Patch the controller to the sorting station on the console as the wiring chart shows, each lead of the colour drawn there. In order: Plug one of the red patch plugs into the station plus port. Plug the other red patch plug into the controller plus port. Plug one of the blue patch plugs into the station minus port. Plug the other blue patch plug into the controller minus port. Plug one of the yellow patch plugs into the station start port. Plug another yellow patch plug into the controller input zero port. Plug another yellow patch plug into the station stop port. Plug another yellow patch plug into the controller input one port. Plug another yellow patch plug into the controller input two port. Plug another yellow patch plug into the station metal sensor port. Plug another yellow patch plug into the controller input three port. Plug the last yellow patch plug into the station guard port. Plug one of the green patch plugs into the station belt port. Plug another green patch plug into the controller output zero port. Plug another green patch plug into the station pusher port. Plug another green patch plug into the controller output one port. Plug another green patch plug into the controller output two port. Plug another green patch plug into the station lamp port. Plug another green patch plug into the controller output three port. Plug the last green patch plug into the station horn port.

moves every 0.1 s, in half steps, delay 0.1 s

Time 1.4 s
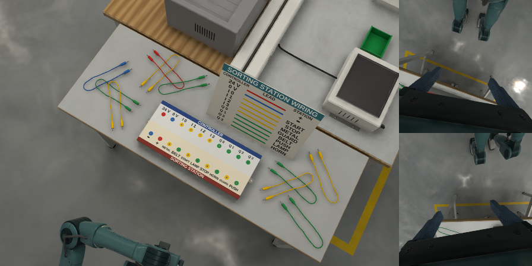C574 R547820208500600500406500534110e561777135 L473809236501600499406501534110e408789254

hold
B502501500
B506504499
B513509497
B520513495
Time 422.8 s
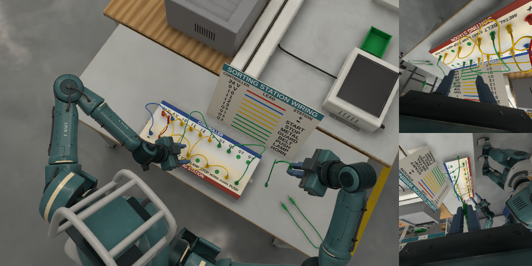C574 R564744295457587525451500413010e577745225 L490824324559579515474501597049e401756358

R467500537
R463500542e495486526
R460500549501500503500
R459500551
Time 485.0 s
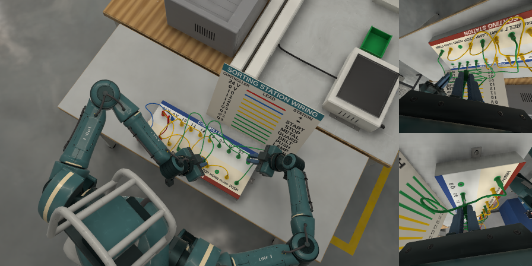C574 R552848325442577526458499409010e577779241 L506825317548584525454501589010e431752353

R510528495
R506526496
R503524497
R501520498
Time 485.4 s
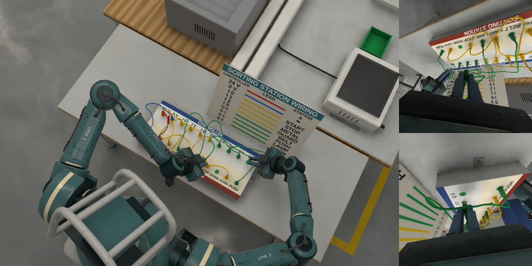C574 R554854324442577526458500409010e576782241 L506825317548584525454501589010e430752353

R502512501
R502506501
hold
hold
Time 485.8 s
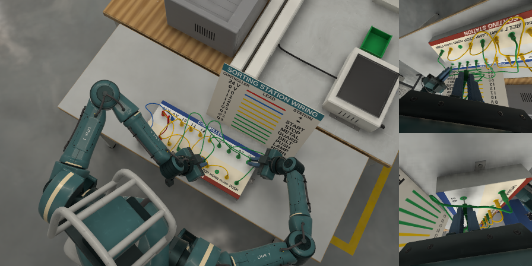C574 R554856324442577526458500409010e576783242 L506825317548584525454501589010e430752353

hold
R498500499501500503500
hold
R501500498500500500500
hold
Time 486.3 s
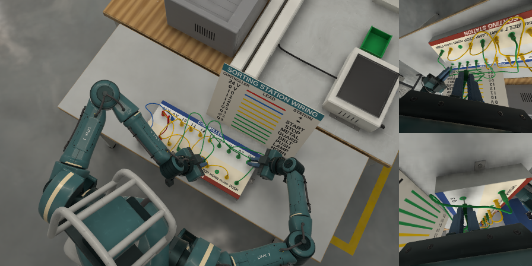C574 R554856324441576527458500409010e575784242 L506825317548584525454501589010e430752353

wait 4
R499500502
R499502502
R499504502
R499504502
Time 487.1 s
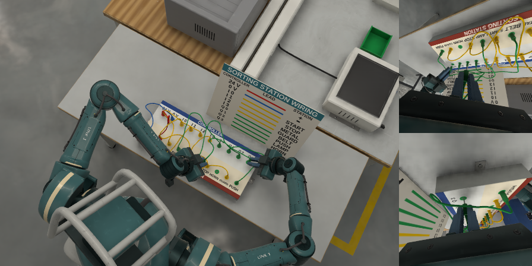C574 R554856324441576527458500409010e575784242 L506825317548584525454501589010e430752353

hold
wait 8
R499502502
hold
R499504502
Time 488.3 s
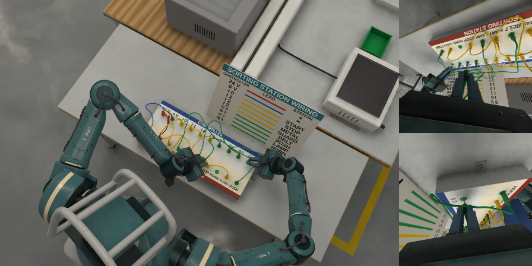C574 R553857324441576527458500409010e575784243 L506825317548584525454501589010e430752353

R500506500
R500508500
R500508500
R497510501
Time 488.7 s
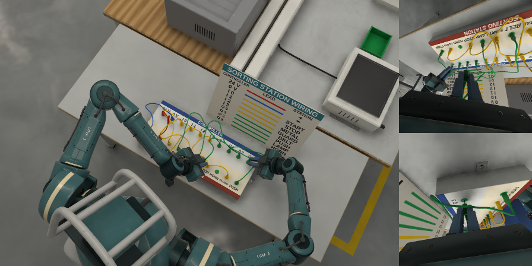C574 R554858324441576527458500409010e575785243 L506825317548584525454501589010e430752353

hold
hold
hold
hold
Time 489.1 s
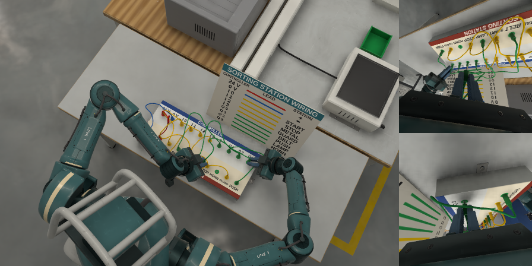C574 R553859324441576527458500409010e575785243 L506825317548584525454501589010e430752353

R497506501
R497510501
R498512499
R498514499
R498516499
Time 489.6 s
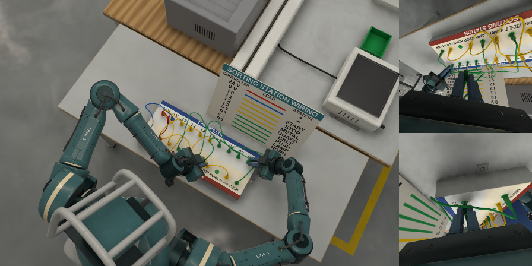C574 R554859324441576527458500409010e575786243 L506825317548584525454501589010e430752353

R498518499500500500500
R498520499
R498518499
R498516499
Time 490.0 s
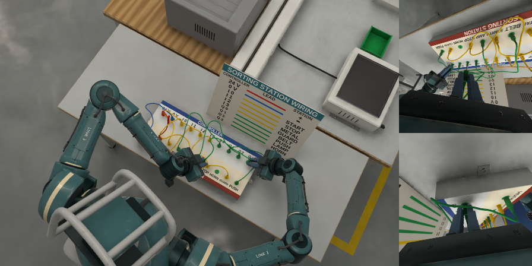C574 R554861324441576527458500409010e574787244 L506825317548584525454501589010e430752353

hold
hold
R498512499
R498506499
R498502499
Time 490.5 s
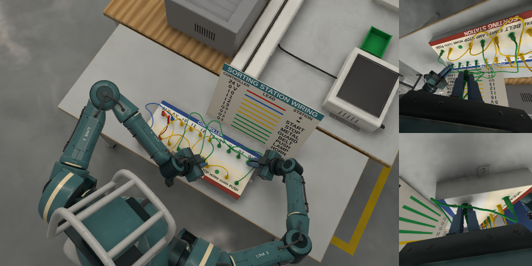C574 R554861324441576527458500409010e574787244 L506825317548584525454501589010e430752353

R498498499
hold
hold
R500498500499500502518
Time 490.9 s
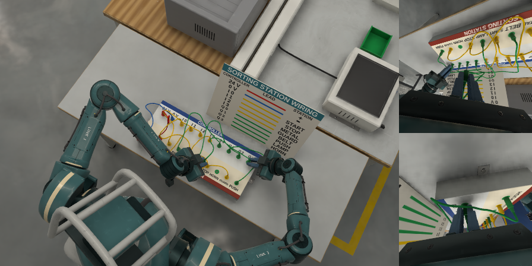C574 R554861324441576527458500409010e574786243 L506825317548584525454501589010e430752353

R500500500
hold
hold
hold
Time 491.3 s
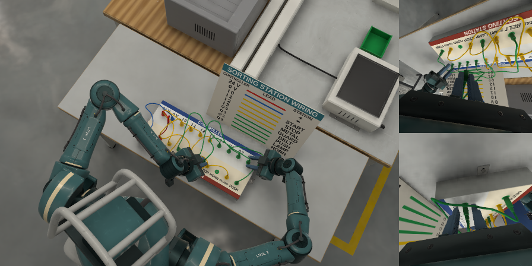C574 R554861324441576527458499409028e574787243 L506825317548584525454501589010e430752353

R501496498e503490499
R503488497 L500502500500498500500
R508478497501500498500 L505506498501494498500
R508472495499500497500 L513514494503490497500e527508491
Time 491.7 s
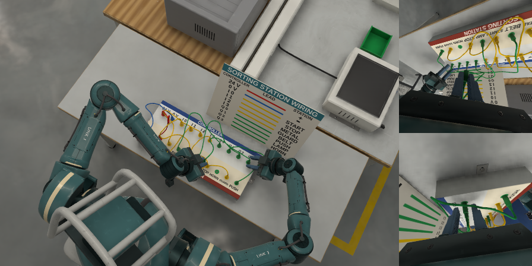C574 R554858324441576527458500409028e575784243 L507825317548584526452501588010e431753353

R508464497 L523526491504484495500e546520481
R508456497 L530532490505476493500
R508450495498498499500 L532536489505474493500
R506442496499496497500 L533534487507474492500
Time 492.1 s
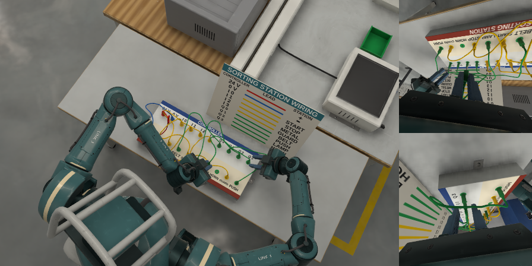C574 R556849323442577526459499409028e577779240 L513832315546581536438500579010e442759348

R504438495 L530534488505476491500
R506438496500496500500 L528534489505478493500
R513440494499494497500 L519534496504484495500e531526475
R521444491498492495500e505468493 L511536500
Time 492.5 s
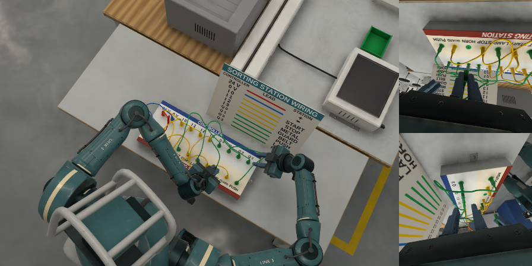C574 R557837322442578524461500408028e578775238 L518838313544578546427500569010e450766343

R532450482498490495500e504468495 L507536503501498498500
R541458477497486492500 L503538503
R536472479497488492500 L505538504
R524484488498492495500 L507536505
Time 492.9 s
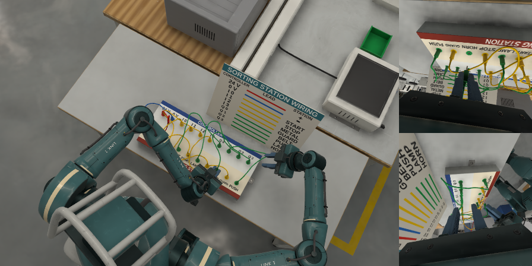C574 R564827318445581518469500405028e579769236 L520846313544577547426501567010e453771340

R513492494 L508530507
R503498499500498500500 L505528508
L503526508
L502524505
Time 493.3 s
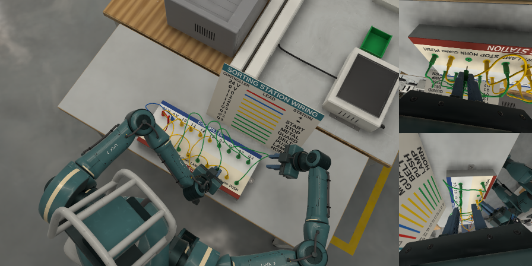C574 R567825317445582516471500404028e579768236 L521853315544577547426501567010e453776339

R500500500 L501518503
L500512500
hold
hold
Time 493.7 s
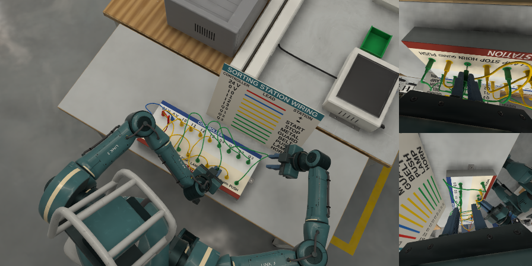C574 R567825317445582516471500404028e579768236 L521857315544577547426501567010e453779338

L500500500
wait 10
L499502497
hold
L499502497e506496496
hold
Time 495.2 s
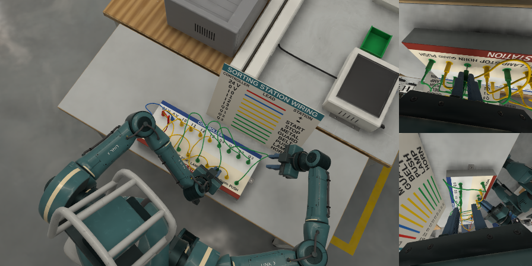C574 R567825317445582516471500404028e579768236 L521857315544577547426501567010e453779338

hold
hold
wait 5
L498500499503500499500
hold
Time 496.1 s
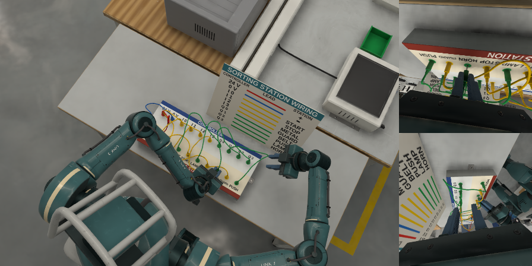C574 R567825317445582516471500404028e579768236 L521857315544576547426501567010e454779338

hold
L501502498
L501506498
L500508500e493520502
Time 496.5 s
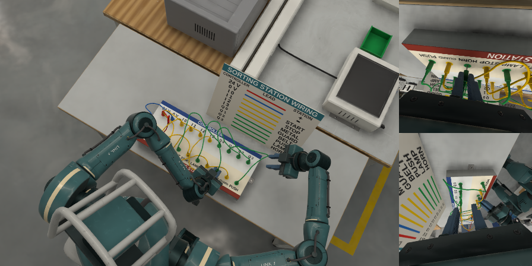C574 R567825317445582516471500404028e579768236 L521858315544576548426500567010e454779338

L500508500e488526504
L500508500e489522502
hold
hold
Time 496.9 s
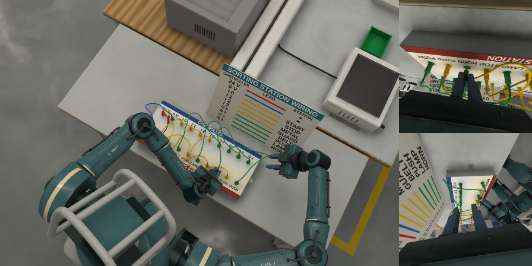C574 R567825317445582516471500404028e579768236 L521858315544575548426500567010e452783338

hold
hold
L500506500
L498508499
L498510499
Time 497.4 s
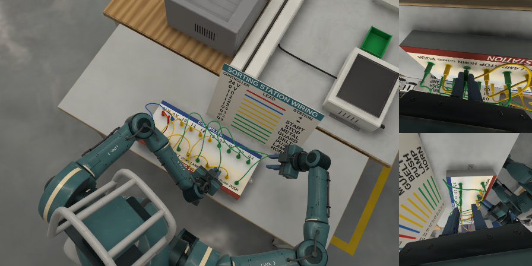C574 R567825317445582516471500404028e579768236 L521859315544576548426500567010e452784338

L498512499
L498514499
L498516499
L498518499
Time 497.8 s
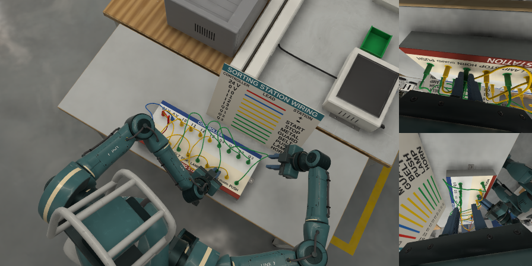C574 R567825317445582516471500404028e579768236 L521860315545575549426500567010e452785338

L498516499
L498512499
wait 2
L498514499
L498516499
L498518499
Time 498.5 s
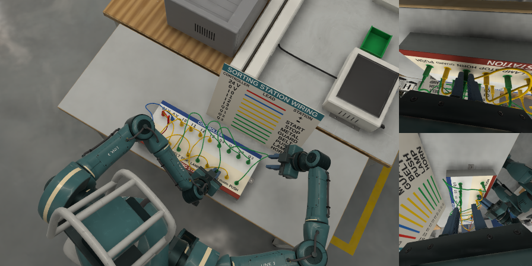C574 R567825317445582516471500404028e579768236 L521861315545575549426500567010e452785337

L500520500
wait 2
L498514499
L498508499
L498502499
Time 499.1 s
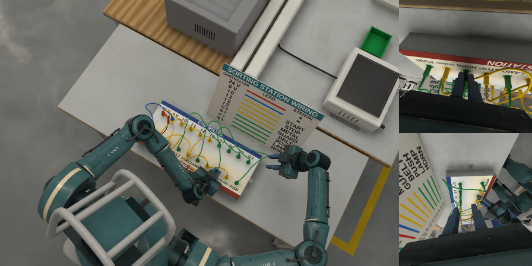C574 R567826317445582516471500404028e579768236 L521861315545575549426500567010e452785337

L498496499
L498494499
hold
L498494499
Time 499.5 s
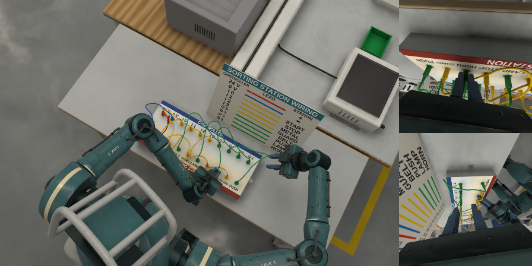C574 R567826317445582516471500404028e579768236 L521861315544576548426500567010e452785338

hold
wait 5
L498496499500500500516
hold
hold
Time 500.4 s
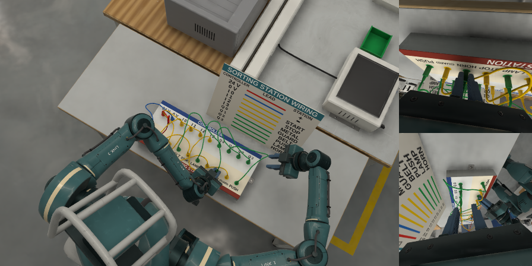C574 R567825317445582516471500404028e579768236 L521861315544576548426501568016e452785338

hold
hold
hold
L498498499
L497496497
